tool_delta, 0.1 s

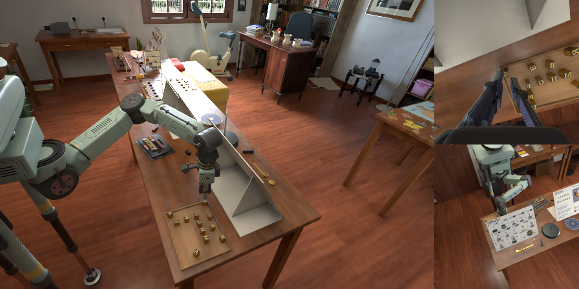R -5 664 573, -1 100 0, 8 1 -100, 16. Base. Camera 746, 4 60 80, 100 -6 0

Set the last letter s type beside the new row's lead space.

R500500519500501500500 B500500500
